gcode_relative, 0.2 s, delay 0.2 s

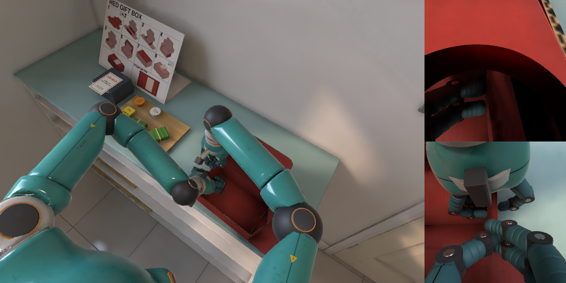R 514 89 927, 3 0 -100, 1 100 0, 0, tips 0 3 142, 12 -4 143, -12 -5 143. L 512 85 837, 67 4 -74, -4 100 2, 18, tips 0 18 130, 12 -17 130, -12 -17 130. Base. Camera 158 -110 1645, 49 29 -82, 59 -80 7

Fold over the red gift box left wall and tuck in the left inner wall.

T2 G91 G1 X0.5 Y-0.3 Z1.2 A0.0 B0.0 C0.0 S24.4
T2 M100 (index) 0.0 -1.1 0.1
